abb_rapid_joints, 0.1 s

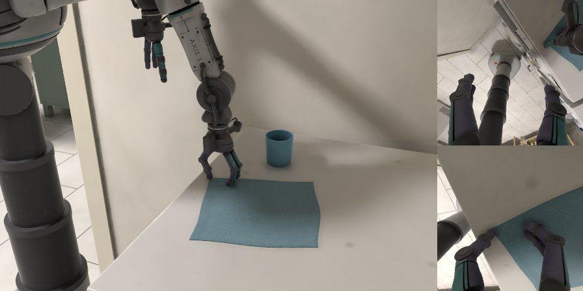R joints 100 -10 -11 86 41 -19 20, 344 -182 11, 0 0 -100, 62 -78 0, 35, tips 0 -24 96, 8 22 96, -8 22 96. L joints 106 1 74 97 104 73 2, 271 -52 195, 0 0 -100, 0 -100 0, 83, tips 0 50 96, 8 -49 97, -8 -49 97. Torso joints 436. Camera 83 -927 456, 30 85 -43, 94 -35 -4
T_ROB_R: MoveAbsJ [100.3,-9.7,-10.7,85.6,40.5,-19.0,20.0], vmax, fine, tool0;
T_ROB_R: g_MoveTo 34.6;
T_ROB_R: Set_thumb [0.0,-23.7,95.9];
T_ROB_R: Set_index [7.6,22.2,96.3];
T_ROB_R: Set_middle [-7.6,22.2,96.4];
T_ROB_L: MoveAbsJ [105.8,0.6,73.7,96.9,104.5,72.7,1.9], vmax, fine, tool0;
T_ROB_L: g_MoveTo 83.2;
T_ROB_L: Set_thumb [0.0,50.0,96.0];
T_ROB_L: Set_index [7.6,-49.3,96.7];
T_ROB_L: Set_middle [-7.6,-49.3,96.7];
Set_torso [436.1];

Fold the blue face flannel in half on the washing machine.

T_ROB_R: MoveAbsJ [99.6,-9.1,-10.8,84.7,40.3,-19.8,19.8], vmax, fine, tool0;
T_ROB_R: g_MoveTo 25.9;
T_ROB_R: Set_thumb [0.0,-18.7,95.9];
T_ROB_R: Set_index [7.6,18.2,96.3];
T_ROB_R: Set_middle [-7.6,17.2,96.4];
T_ROB_L: MoveAbsJ [105.8,0.5,73.8,96.7,104.5,72.8,1.8], vmax, fine, tool0;
